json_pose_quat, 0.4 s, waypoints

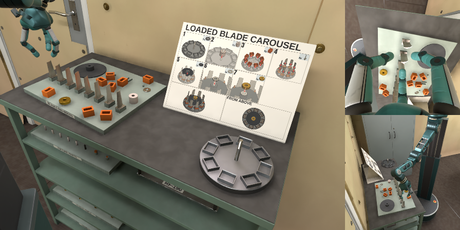R 603 -66 148, 6 -1 -100, 34 -94 3, 46, tips 0 -31 152, 27 16 152, -27 16 152. Base. Camera -360 -234 523, 76 -26 -59, -29 -96 4
{"arm": {"position": [0.603, -0.066, 0.148], "rotation": [0.010, 0.984, 0.174, 0.031], "gripper": 0.046, "thumb": [0.000, -0.031, 0.152], "index": [0.027, 0.016, 0.152], "middle": [-0.027, 0.016, 0.152]}, "base": [0.000, 0.000, 0.000]}

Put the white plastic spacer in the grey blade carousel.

{"arm": {"position": [0.606, -0.068, 0.146], "rotation": [0.009, 0.985, 0.170, 0.030], "gripper": 0.047, "thumb": [0.000, -0.032, 0.152], "index": [0.028, 0.016, 0.153], "middle": [-0.028, 0.016, 0.153]}, "base": [0.000, 0.000, -0.182]}
